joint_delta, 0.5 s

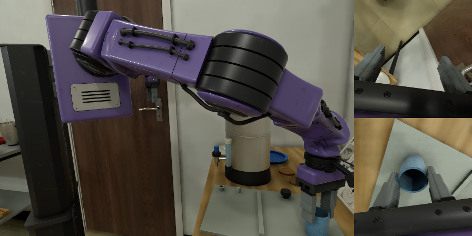R joints 60 61 96 80 56 81 94, 515 -404 64, 0 0 -100, -99 11 0, 48. L joints 149 111 46 136 -36 -145 89, 326 385 313, 0 0 -100, 0 100 0, 94. Torso joints 848. Base. Camera 47 -699 398, 35 92 -17, 93 -37 -6

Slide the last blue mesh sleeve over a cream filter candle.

R574545498580488591468498 L499501501501500499500500 B500500500
